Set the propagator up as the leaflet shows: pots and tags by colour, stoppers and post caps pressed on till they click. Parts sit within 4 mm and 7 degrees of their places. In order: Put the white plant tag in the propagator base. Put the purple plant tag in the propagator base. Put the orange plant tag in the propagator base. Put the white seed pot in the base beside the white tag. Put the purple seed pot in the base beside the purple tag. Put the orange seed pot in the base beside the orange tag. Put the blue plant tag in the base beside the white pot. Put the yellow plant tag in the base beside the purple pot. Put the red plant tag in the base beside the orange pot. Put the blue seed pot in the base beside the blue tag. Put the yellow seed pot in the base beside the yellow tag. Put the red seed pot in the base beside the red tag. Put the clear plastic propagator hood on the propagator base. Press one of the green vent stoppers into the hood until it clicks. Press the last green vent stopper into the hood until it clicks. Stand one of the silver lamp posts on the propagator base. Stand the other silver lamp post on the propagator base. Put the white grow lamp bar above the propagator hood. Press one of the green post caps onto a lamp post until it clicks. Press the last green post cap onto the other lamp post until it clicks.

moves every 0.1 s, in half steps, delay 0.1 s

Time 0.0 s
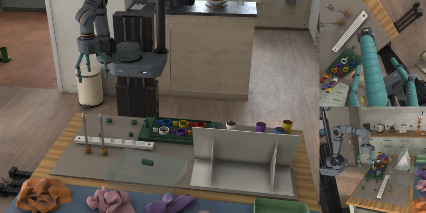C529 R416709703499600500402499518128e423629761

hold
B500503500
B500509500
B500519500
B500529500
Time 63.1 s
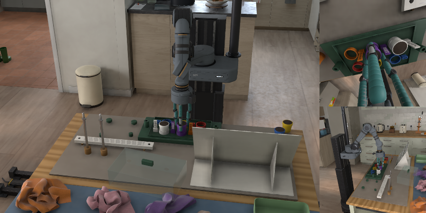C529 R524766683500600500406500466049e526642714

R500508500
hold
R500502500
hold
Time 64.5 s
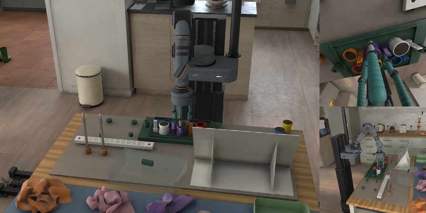C529 R524767683500600500406500467059e526643713

R530442493
R553448487
R575458482
R589472479e547496501
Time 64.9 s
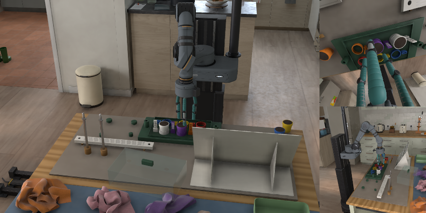C529 R530756682500600499406500467067e531637720

R598482478
R599492477
R601498476
R601504476
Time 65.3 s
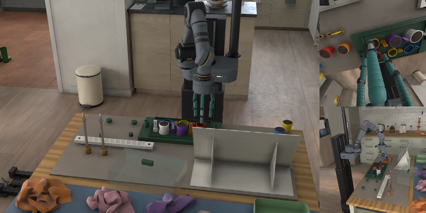C529 R551751677500600500406500467067e543637719

R599508475
R593518478
R585526479
R561536485
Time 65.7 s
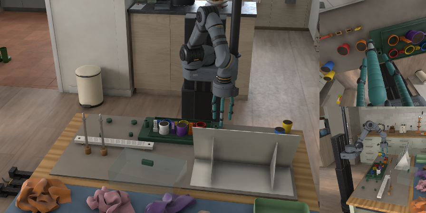C529 R573753671499600500406500467067e557640712

R533540491
R512532497
R502522499
R500514500
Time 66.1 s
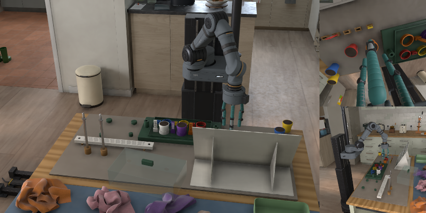C529 R582761669500600500406500467067e564645706

R500508500
hold
hold
hold
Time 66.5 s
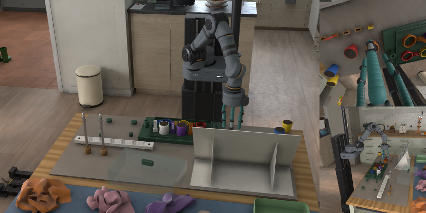C529 R582763669500600500406500467067e565646706

R499522498
R499544498
R499544498
R499534498
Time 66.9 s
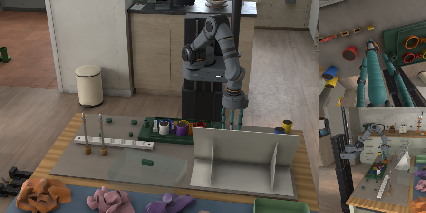C529 R582768669500600500406500466067e566648703

R500524500
R501516502
R500508500
R500504500
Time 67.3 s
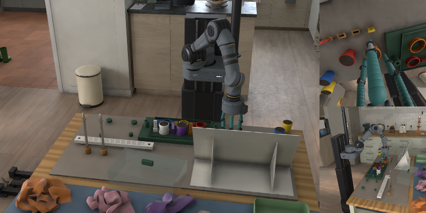C529 R582774669500600500406500467067e567652700

R500502500
hold
R500500500500500500479
hold
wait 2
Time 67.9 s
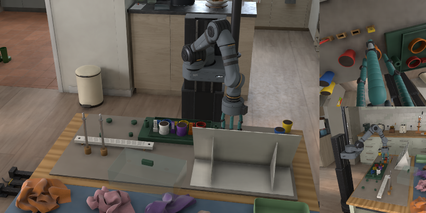C529 R582774669500600500406500467067e567652700

hold
hold
hold
hold
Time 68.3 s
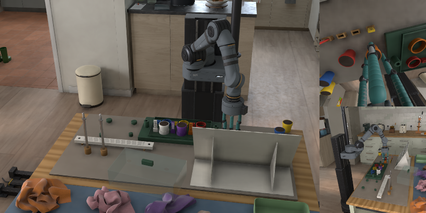C529 R582774669500600500406500467050e567652700

hold
hold
R500486500
R496468502
R483452506
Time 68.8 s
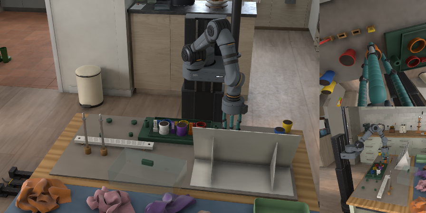C529 R582772669500600500406500466049e567651701

R465442509
R443448515
R426460520
R412474524
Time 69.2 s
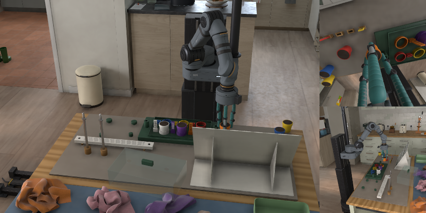C529 R572761672500600499406500466049e559644708

R409486526
R410494525
R418500522
R439508516
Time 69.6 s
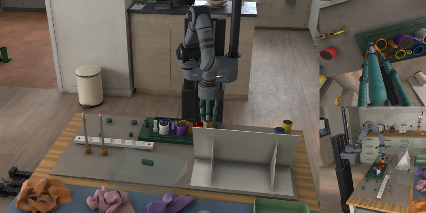C529 R552758677501600499406501467049e546639714

R461516511
R482518504
R496516500
R500512500
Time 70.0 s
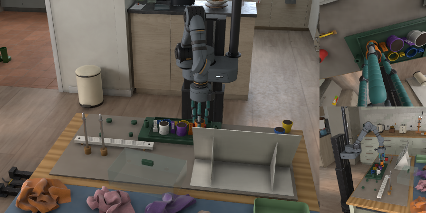C529 R545761679500600500406500467049e540640714

hold
R500502500
hold
R500500500
hold
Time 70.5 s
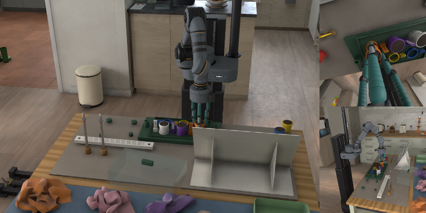C529 R545763679500600500406500466049e540641713

hold
R500504500
R500508500
R500510500
R500510500
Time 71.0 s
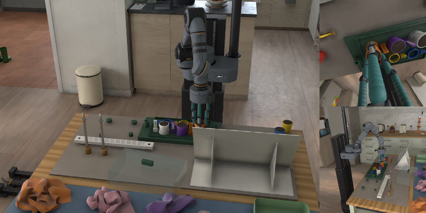C529 R545764679500600500406500466049e540641712

R500510500
R500510500
R500510500
R500512500
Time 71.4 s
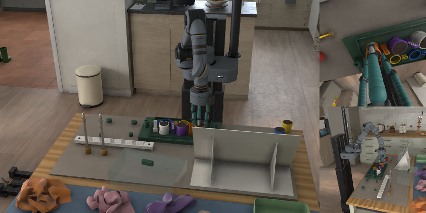C529 R545766679500600500406500467049e541642711

R500512500
R500508500
R498504501
hold
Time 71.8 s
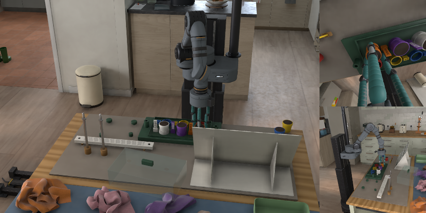C529 R545768679500600500406500467049e541644709

hold
R500502500501498502514
R500502500501498502510
R500500500500500500500
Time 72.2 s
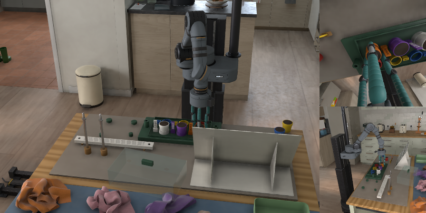C529 R545768679500600500406500466054e541644709

hold
hold
hold
R501482497
R504462498500496500465
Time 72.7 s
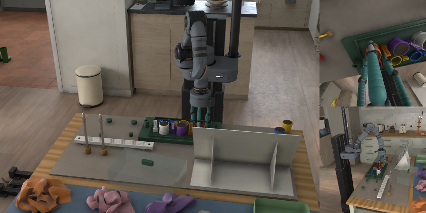C529 R545768679500600500406500466059e541644709

R512444497500492500500
R523432492500490500500
R542434481502490499500
R560444473502488499500
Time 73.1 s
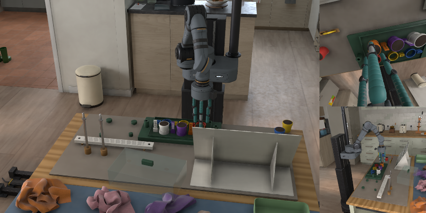C529 R548757678500600499408500461048e541638716

R578458465501486502500
R592472461501486502500
R600486459500486500500
R601494457500484500500
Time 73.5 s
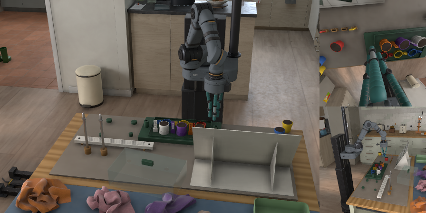C529 R564747671500600500412500453024e550637716

R599498457500484500500
R601500457499484498500
R601500457499486498500
R599500457499486498500
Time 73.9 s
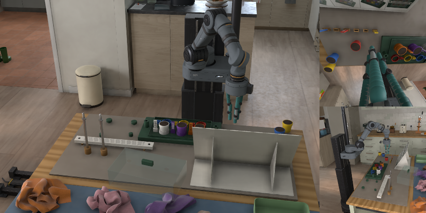C529 R586746661500600501418500442024e565643707

R598502456497486499500
R598502456497484499500
R599506457497484499500
R597514458497486499500
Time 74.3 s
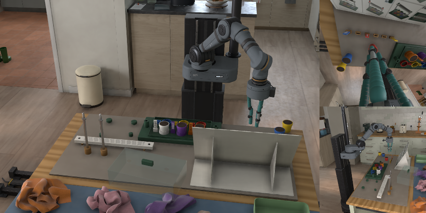C529 R608746652500600501425500434024e581652699

R589524460497486499500
R578536465497486499500
R554544473497490499500
R530548484497492499500
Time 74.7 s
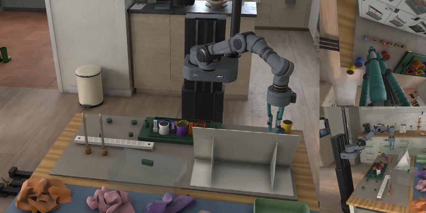C529 R627751643500600501433500426024e597667692

R509538491
R500524496
R498514496
R502508499
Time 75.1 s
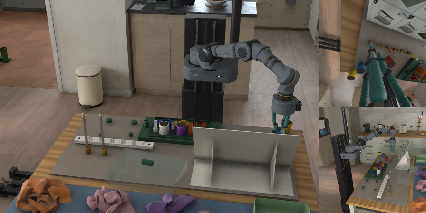C529 R631759641500600500435500424024e601673690

hold
R500500500
hold
hold
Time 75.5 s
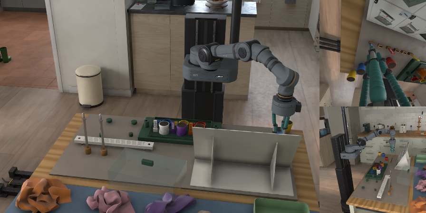C529 R631760641500600500435500424024e601674690

R498504495
R494510492
R495526494
R499540498
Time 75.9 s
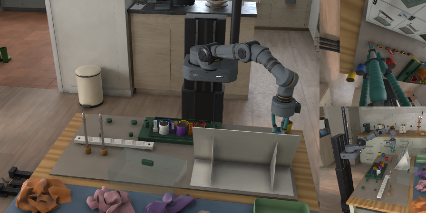C529 R631762640500600500435500424024e601675690

R500542500
R502536499500500500500
R500528500
R500518500
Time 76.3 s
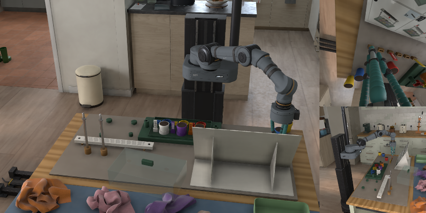C529 R630770640500600500435500424024e601679688

R500510500
R500506500
hold
hold
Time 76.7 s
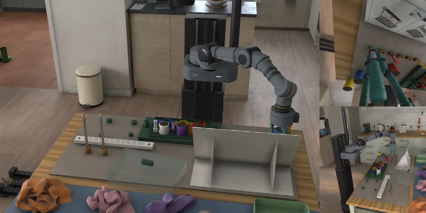C529 R631773640500600500436500424024e601681688

hold
R499500498500500500482
hold
R500500500
hold
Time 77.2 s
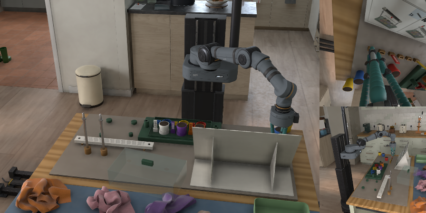C529 R630773640500600500435500424016e601681688

hold
hold
hold
hold
R500482500
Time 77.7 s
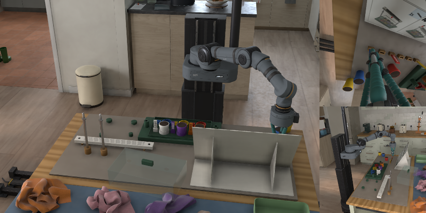C529 R630773640500600500436500424006e601681688

R498462501
R493442503
R484430509
R466432517e464442518
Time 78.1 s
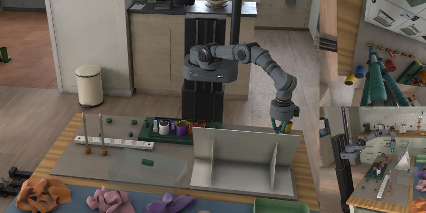C529 R630763641500600500436500424006e600676689

R446442527e448438521
R426456536
R414468543
R408482548
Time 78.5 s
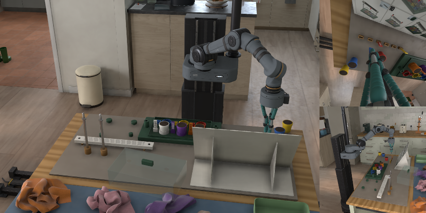C529 R617752647500600499436500424006e589661694

R404492550
R403498548
R403498548
R405500547
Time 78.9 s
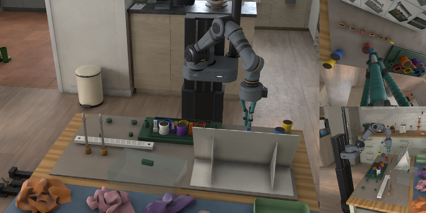C529 R595750657500600499436500424006e573649703

R405500547
R403500548
R403500548
R403500548
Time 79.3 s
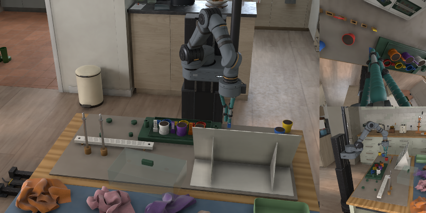C529 R574750668501600499436500423006e558641711

R405500547
R405500547
R403500548
R403500548
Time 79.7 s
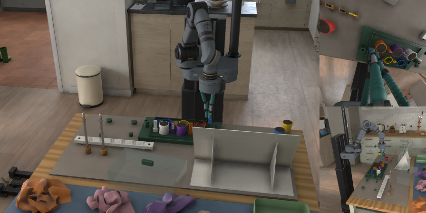C529 R553750679501600500436500423006e544636720

R405500547
R404500545
R403500548
R403500548
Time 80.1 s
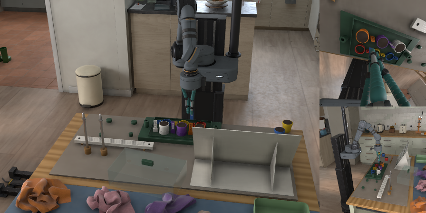C529 R532750689501600500436500423006e531634729

R403502548
R404504545
R405508547
R409514546
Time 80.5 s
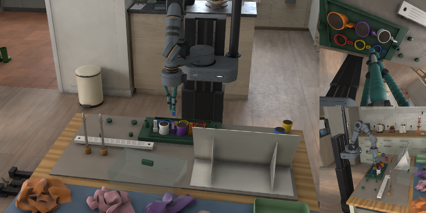C529 R510750700501600500436501423006e519633737

R415522540
R437534531
R464540518
R485534507
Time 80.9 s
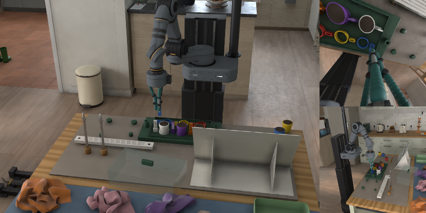C529 R494757708501600500436501423006e509635740

R497522499
R500512500
hold
R500502500
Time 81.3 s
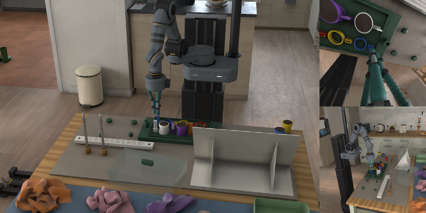C529 R493761708501600501436501423006e506637737

hold
hold
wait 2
R500502500
R502504499498500501500
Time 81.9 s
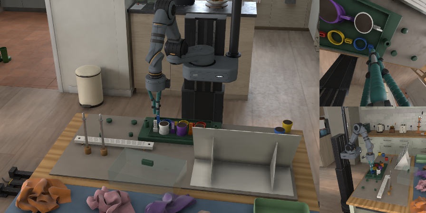C529 R493761708500600501436501423006e506637737

R502504499
R500504500
hold
R498504501
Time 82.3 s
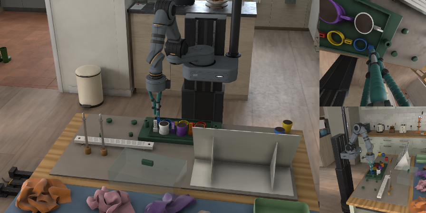C529 R493762708500600500436500423006e506638736

R500504500
R500504500
hold
R500504500
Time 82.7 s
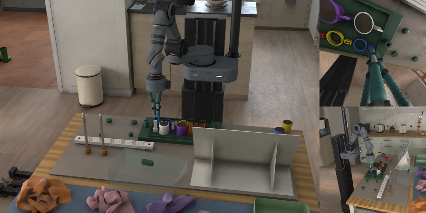C529 R493763708500600500436500423006e506638736

R500506500
R500510500
R500512500
R500512500
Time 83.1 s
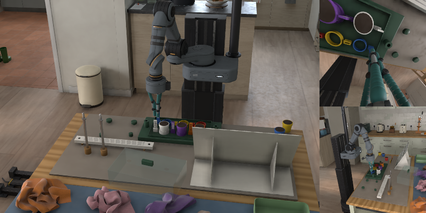C529 R493765708500600500436500423006e505639735

R500510500
R500510500
R500510500
hold
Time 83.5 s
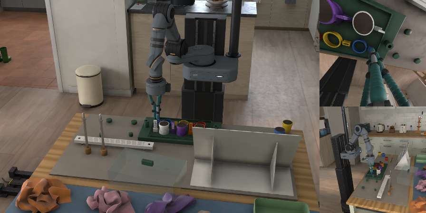C529 R493767708500600500436500423006e504640733

R500500500
hold
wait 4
R500500500500500500512
hold
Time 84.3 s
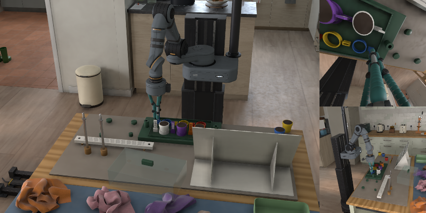C529 R493767708500600500436500423006e504640732

hold
hold
hold
hold
